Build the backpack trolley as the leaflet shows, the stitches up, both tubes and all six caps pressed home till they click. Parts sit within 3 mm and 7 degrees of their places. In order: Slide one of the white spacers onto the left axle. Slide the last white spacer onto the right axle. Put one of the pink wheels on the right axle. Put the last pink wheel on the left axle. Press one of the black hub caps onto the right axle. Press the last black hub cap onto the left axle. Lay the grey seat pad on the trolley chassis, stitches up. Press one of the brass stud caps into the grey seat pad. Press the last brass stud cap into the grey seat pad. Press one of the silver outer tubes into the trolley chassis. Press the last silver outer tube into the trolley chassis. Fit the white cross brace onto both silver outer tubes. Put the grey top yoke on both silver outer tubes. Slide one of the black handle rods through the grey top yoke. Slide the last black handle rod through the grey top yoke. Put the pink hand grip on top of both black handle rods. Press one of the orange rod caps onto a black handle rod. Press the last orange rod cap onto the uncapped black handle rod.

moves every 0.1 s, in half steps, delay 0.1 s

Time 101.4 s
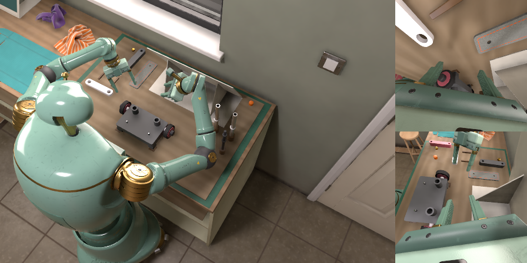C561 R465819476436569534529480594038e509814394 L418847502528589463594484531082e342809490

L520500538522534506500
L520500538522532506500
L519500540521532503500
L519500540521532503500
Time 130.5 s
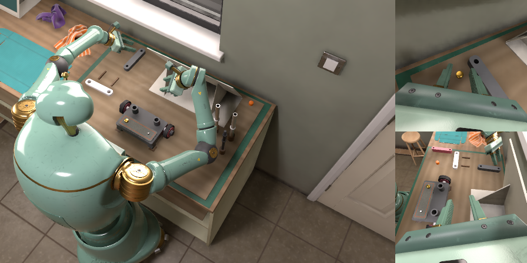C561 R465808476436569534529480594038e510809397 L420856572572565524531500405040e354802493

Le506510496
hold
hold
hold
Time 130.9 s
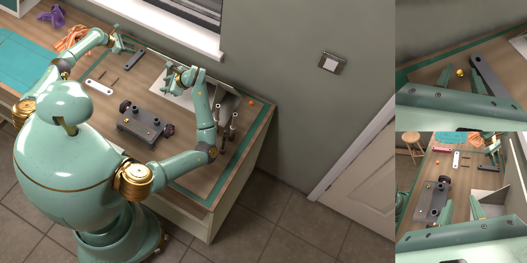C561 R465808476436569534529480594038e510809397 L420857572572565524532500405040e355803493

L500498500500500500460
hold
hold
L498498499
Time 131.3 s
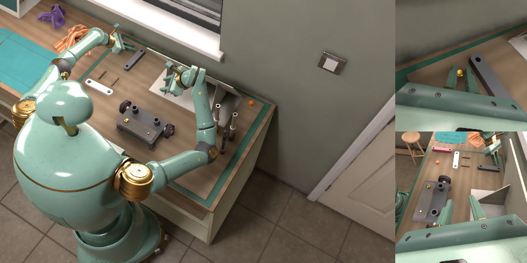C561 R465808476436569534529480594038e510809397 L420857572572565524532500405017e355803493

L498494499
L498486499
L501472498
L501458498
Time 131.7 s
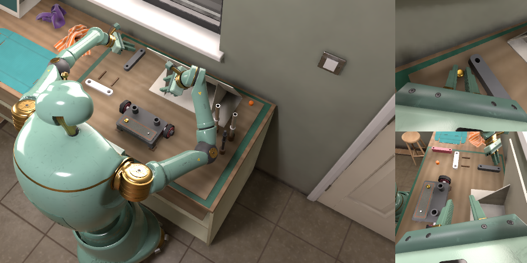C561 R465808476436569534529480594038e510809397 L420856572572565525532500405017e354803493

L500456496
L499464497
L499478497
hold
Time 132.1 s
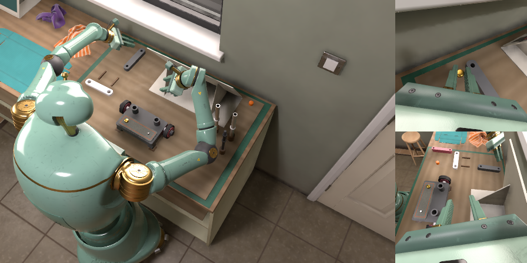C561 R465808476436569534529480594038e510809397 L420848572572565525532500405017e348799494

L501496498
hold
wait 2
R514492489 L503482484500506500500
R532482477 L508462464500514500500
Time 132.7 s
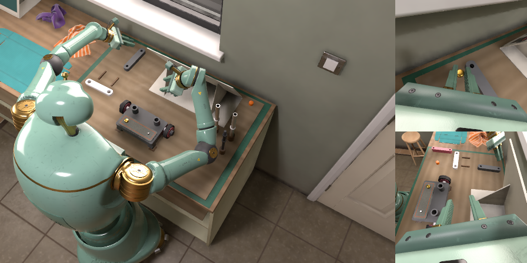C561 R465808476436569534529480594038e511809396 L420847572572565524532500405017e346798494

R556470464 L512438441500524500500
R571466456 L515428423500530500500
R571466456 L518430409500534500500
R560468461 L517440400500536500500e455472497
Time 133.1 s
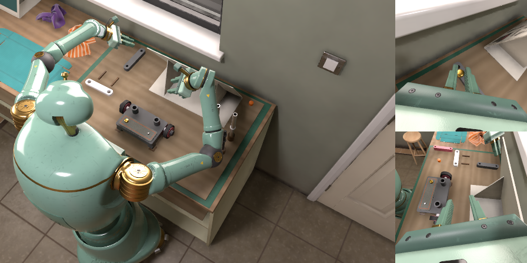C561 R476803469436569535529480594038e516805391 L423837561575565514518501402017e338794495

R541478473 L520458395498536499500e466478498
R525488483 L522476389498536499500
R513494491 L528488383498534499500
L529492379497534501500
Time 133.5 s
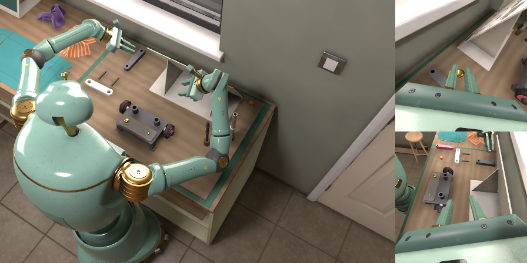C561 R486799463436569535529480594038e520801385 L428827537576565494491501400017e329789494

L528496376497536501500
L526498376500536500500
L526498377500534500500
L523496378498534499500
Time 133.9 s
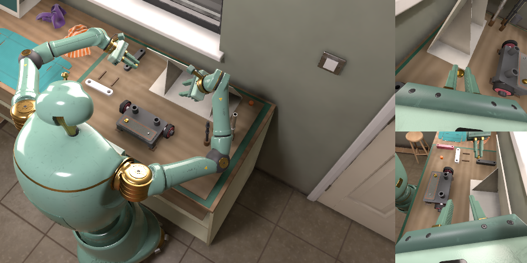C561 R486798463436569534529480594038e520801385 L434827512572565476468501405017e329790494

L524498381498536499500
L523500383500536500500
L522500385500534500500
L520496384500534500500
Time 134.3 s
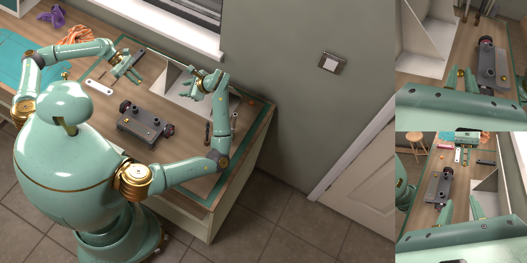C561 R486799463436569534529480594038e520801385 L439827488564565460446501416017e334791494

L519496381500534500500
L519496381500534500500
L517498382498534499500
L515504386498532499500
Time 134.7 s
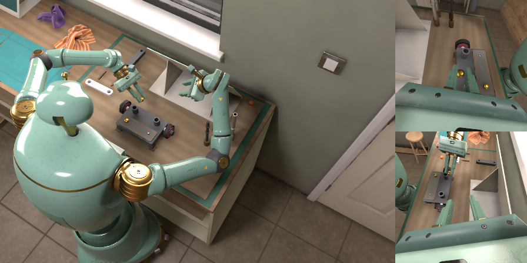C561 R486798463436569534529480594038e520801385 L444826464552565445427501431017e343792496

L514528398499532502500
L513548414500530500500
R500500500 L510552441500522500500
L503542469500512500500
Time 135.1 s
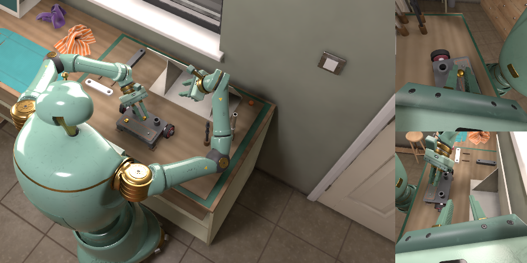C561 R486799463436569534529480594038e520801385 L447833444539565435414500449017e355798494

L501528487
L500516496
L501508498
hold
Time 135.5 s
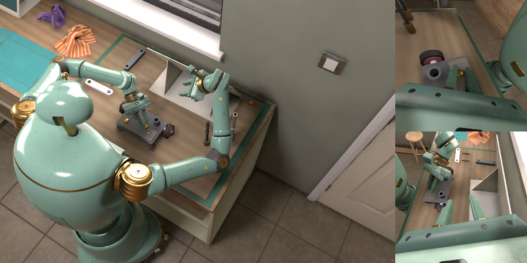C561 R486799463436569534529480594038e520801385 L448839441537565434412500452017e356801493

hold
hold
L503500493
L507502485
L508506477500502500500
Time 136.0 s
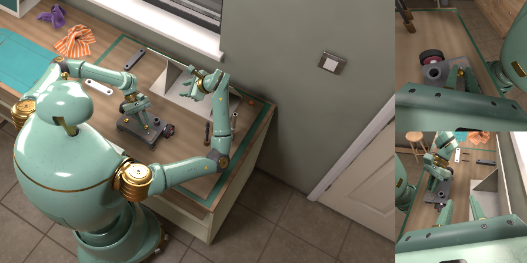C561 R486799463436569534529480594038e520801385 L448839440537565434412500452017e357801493

L509510476
L507512481
L502514490
L500510496
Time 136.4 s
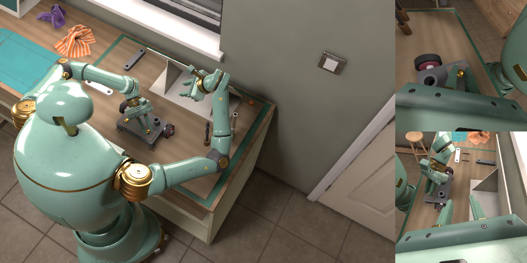C561 R486799463436569534529480594038e520801385 L450841436536565433412500453017e360803492

L499506497
hold
hold
hold
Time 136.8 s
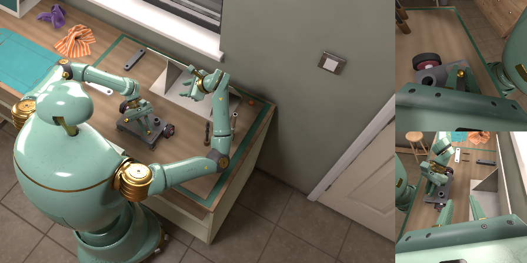C561 R486799463436569534529480594038e520801385 L450843436536565433412500453017e360803492

L499500497
L501502498
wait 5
L500504496
L500508496
L500510496
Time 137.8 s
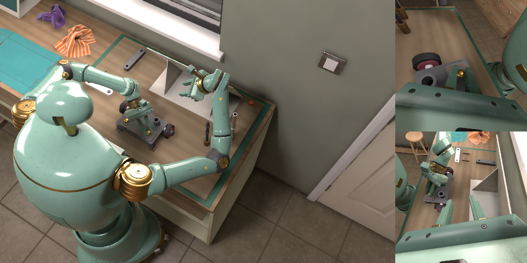C561 R486799463436569534529480594038e520801385 L450843436536565433412501453017e360804492

L500512496
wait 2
L500506496
L500502496
L499498497
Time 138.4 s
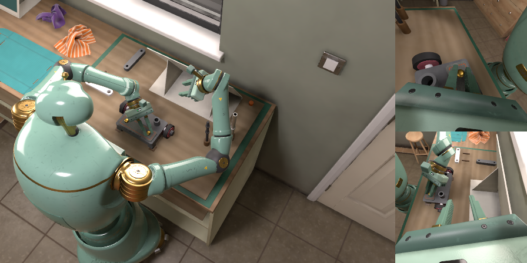C561 R486799463436569534529480594038e520801385 L450843436536565433412501453017e360804492

L499494497
hold
hold
hold
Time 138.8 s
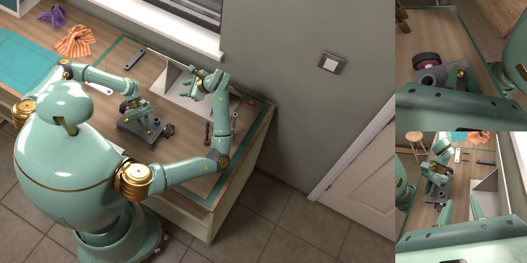C561 R486799463436569534529480594038e520801385 L450843436536565434412500453017e360803492

hold
L499496497
L499498497501500498515
L499498497501500498513
L498500499500500500500
hold
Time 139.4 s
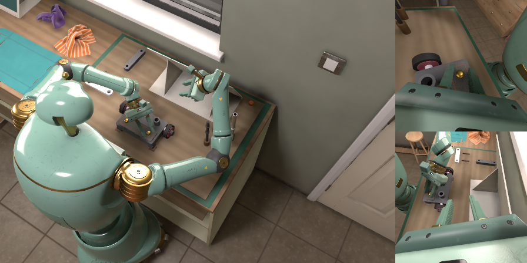C561 R486798463436569535529480594038e520801385 L450843436537565434412501453030e360803492

R501498498500500500505 L500498500
R509490495497498492500 L500484500
R522480490494496484497 L497470501
R535468485489494475500 L482460510
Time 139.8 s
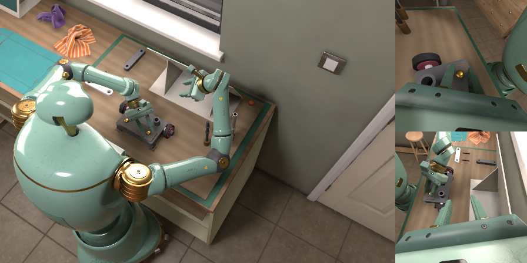C561 R487797463438572533527480594043e521797385 L450841436536565434412501453030e360802493

R547464480486494469500 L464458521
R557468478485492465500 L434472533
R562476476484492464500 L409492544
R565488473484492464500 L398504550
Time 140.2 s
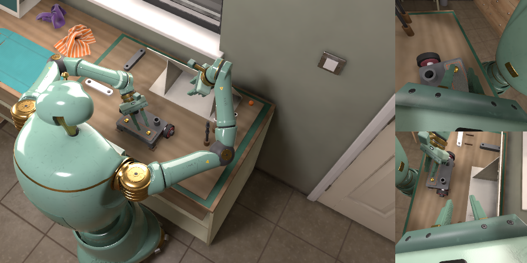C561 R498792459455586523518484597040e524779385 L440835441537565434412501452030e346798495

R569498470484492464500 L398508550
R570510468484492464500 L399508548
R564520470484492462500 L399506548
R556532473485492465500 L409506544
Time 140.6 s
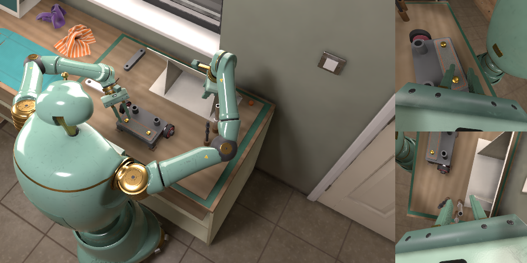C561 R513792452477597510510492599040e524768381 L419836452537565434412501452030e323795491

R548538478486492467500 L423506537
R536532484489496475500 L446506526
R522520490494498484500 L466504515
R511508496497498492500 L484502506
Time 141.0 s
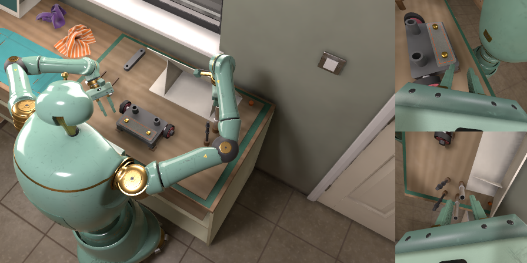C561 R522799448497600501505499600040e525767380 L405837459537565434412501452030e312793487

hold
hold
hold
R499512502
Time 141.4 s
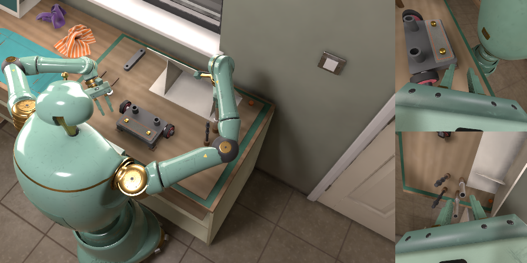C561 R523800448499600500504500600040e525766380 L404837459536565434412501453030e312793486

R500526504
R502540505
R503546503
R502544501
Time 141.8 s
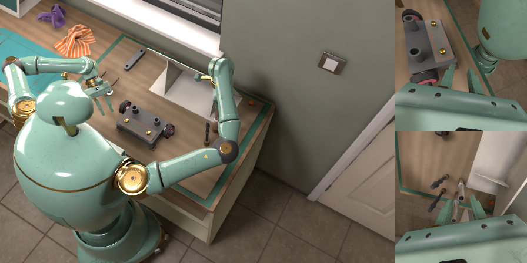C561 R523807449499600500504500600040e525771380 L404837459536565434412501453030e312793486

R500538500
R500534500
R498532499
R498524499
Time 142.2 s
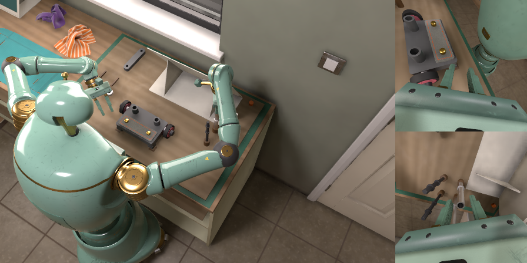C561 R523815450499600500504500600040e526776379 L404837459536565434412501453030e312793486

R499516497
R501508498
hold
hold
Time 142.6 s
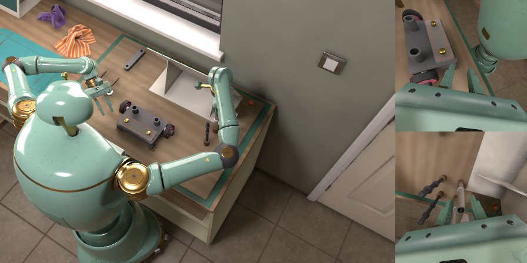C561 R523817449499600500504500600040e526777379 L404837459536565434412501453030e312793486

R498498499500500500460
hold
hold
hold
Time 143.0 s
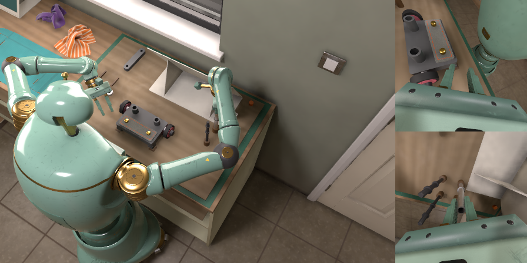C561 R523817449499600500504500600017e526777379 L404837459536565434412501453030e312793486

R500496500
R500488500
R501476498
R501462498
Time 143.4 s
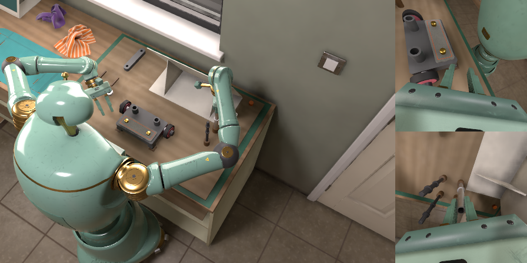C561 R523815449499600500504500600018e526776379 L404837459536565434412501453030e312793486

R501452498
R498448499
R498452499499500497500
R498468499
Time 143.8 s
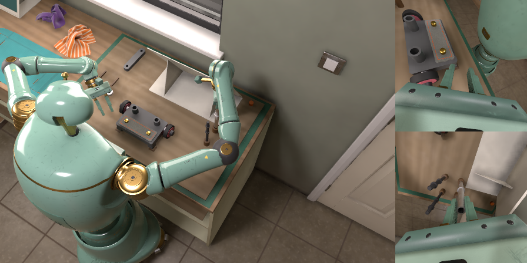C561 R523805449500600500504500600018e525770380 L404837459536565434412501453030e312793486

hold
hold
hold
R479496502500498500500
R457494507502496501500
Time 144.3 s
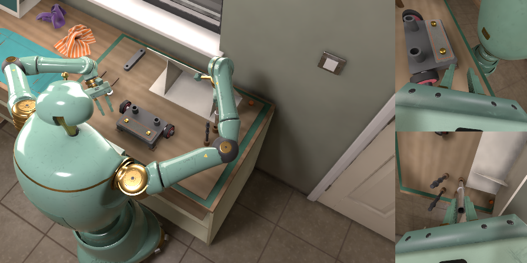C561 R523804449500600500504500600018e525769381 L404837459536565434412501453030e312793486

R428490513500492500500
R406486518499490502500
R394484520499488502500
R394484520502488501500
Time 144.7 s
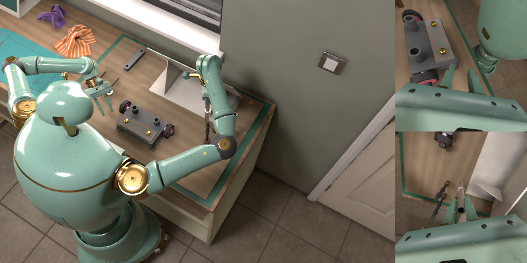C561 R507802452500600500498500600018e522768387 L404837459536565434412501453030e312793486

R399482519502488501500
R399478519499490502500
R398478521499490502500
R396478520500488500500e461478552
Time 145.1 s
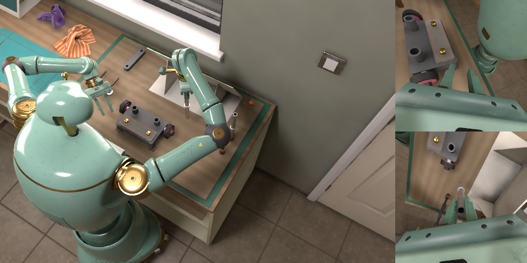C561 R486798457500600500490500600018e516766398 L404837459536565434412501453030e312793486

R395480518502488501500e456476552
R395480518502488501500
R395482518501488503500
R396482520499490502500
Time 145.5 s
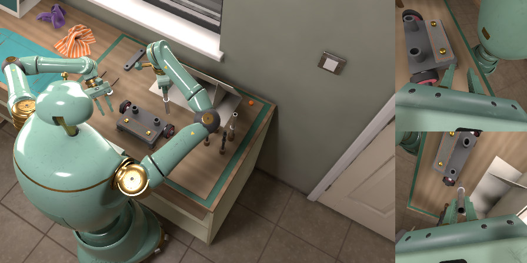C561 R464794461500600500481500598018e506761409 L404837459536565434412501453030e312793486

R396484520500490500500
R398486521502488501500
R404490517502488501500
R416494516501490503500
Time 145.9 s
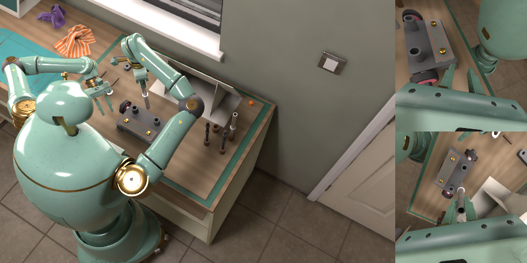C561 R443791465499600500473500596018e491758420 L404837459536565434412501453030e312793486

R440500512
R464508506502496501500
R487512500
R496510498
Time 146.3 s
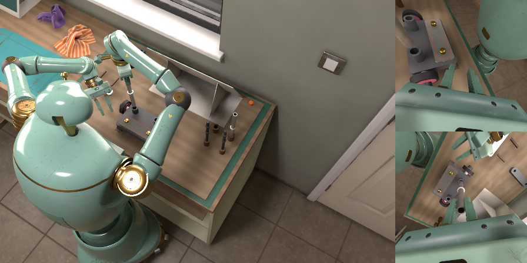C561 R431792467499600500469499595018e485759423 L404837459536565434412501453030e312793486

R498506499
hold
hold
R501498498
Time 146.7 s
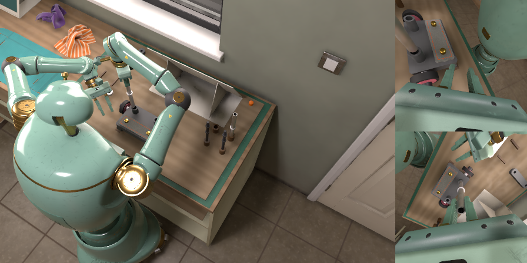C561 R431793467499600500469499595018e485760423 L404837459536565434412501453030e312793486

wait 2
R505508498
R507516499499502502500
R505520498e508522502
R501516498e503520503
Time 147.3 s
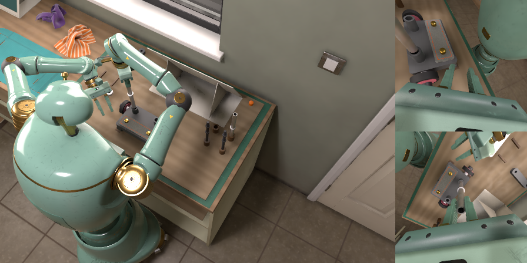C561 R432796467498600500470499595018e486762423 L404837459536565434412501453030e312793486

R498512499
R498506499
hold
hold
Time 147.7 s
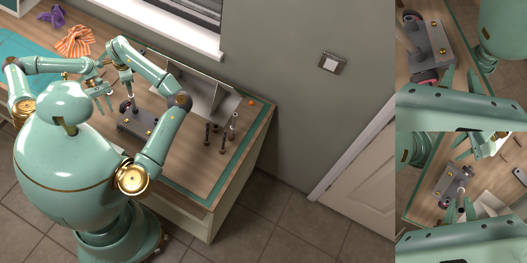C561 R432798467498600500470499595018e486764424 L404837459536565434412501453030e312793486

hold
R499508497
R499518497
R499526497
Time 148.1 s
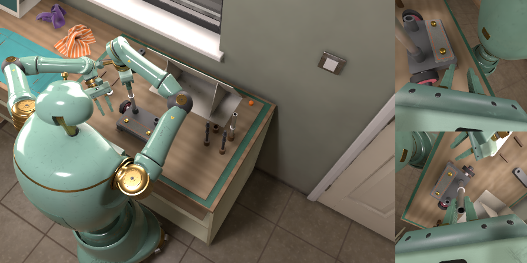C561 R432800467498600500470499595018e487766424 L404837459536565434412501453030e312793486

R500528500
R499526497
R499518497
R499512497
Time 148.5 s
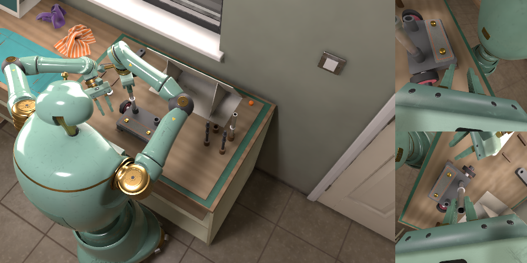C561 R432805467498600501470499595018e487769424 L404837459536565434412501453030e312793486

R499514497
hold
hold
hold
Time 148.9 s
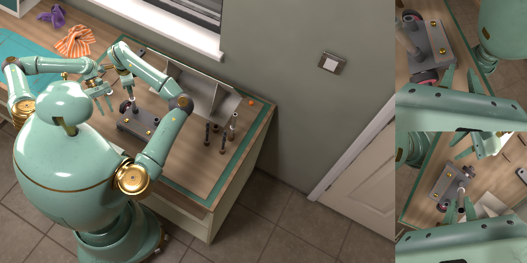C561 R432805467498600501470499595018e487769424 L404837459536565434412501453030e312793486

R499512497
R499508497
R499504497
R499500497
R499498497
R499496497
hold
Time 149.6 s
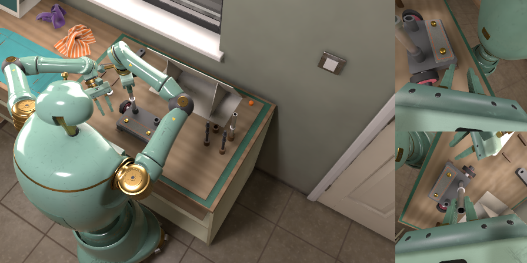C561 R432805467498600500470499595018e487769424 L404837459536565434412501453030e312793486

hold
hold
R499498497500500500514
R499500497500500500513
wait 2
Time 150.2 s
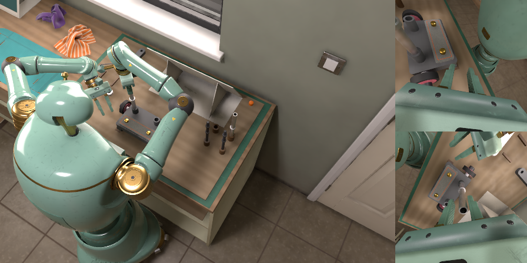C561 R432805467498600500470499595031e487769424 L404837459536565434412501453030e312793486

R500496500
R498482499
R498466499
R500448500
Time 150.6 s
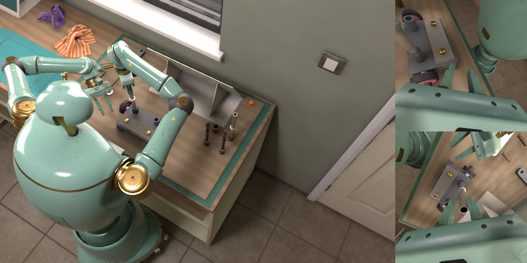C561 R432802467498600500470499595031e487766424 L404837459536565434412501453030e312793486

R507438499
R526444492500504500500
R548460487500506500500
R576482478500510500500
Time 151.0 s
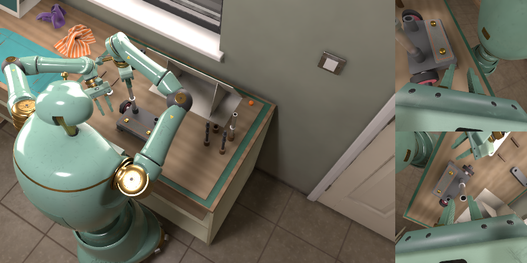C561 R435791466498600500472499596031e489758421 L404837459536565434412501453030e312793486

R598500473500514500510e572508454
R607512468498516499500e578520446
R608514466498514499500
R608514466498514499500
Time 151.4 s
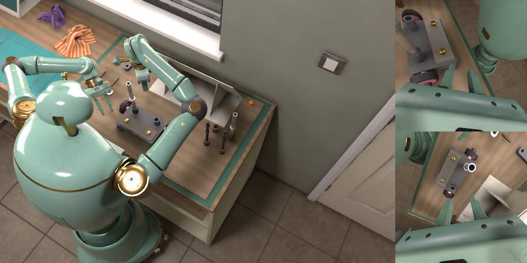C561 R455791461498600500481499598041e505761410 L404837459536565434412501453030e312793486

R611512470498516499500 L498500499
R611510470498516499500
R610508467501514498500
R610508467501514498500
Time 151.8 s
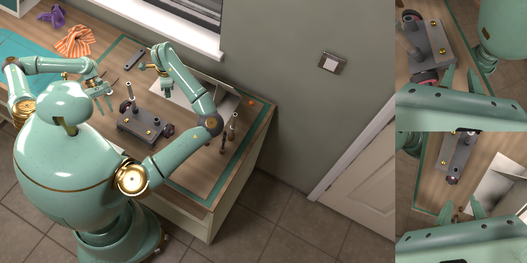C561 R478794454498600500492500600041e517762395 L404837459536565434412501453030e312793486

R610510467499516497500
R609510469498516499500
R608510471498516499500
R607510472501514498500
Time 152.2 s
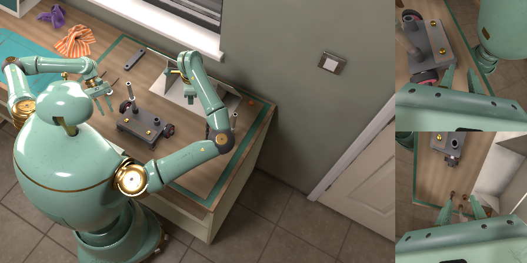C561 R501796448498600500503500600041e524763381 L404837459536565434412501453030e312793486

R607510472501514498500
R609510473499516497500
R607510472499516497500
R596510474499514497500
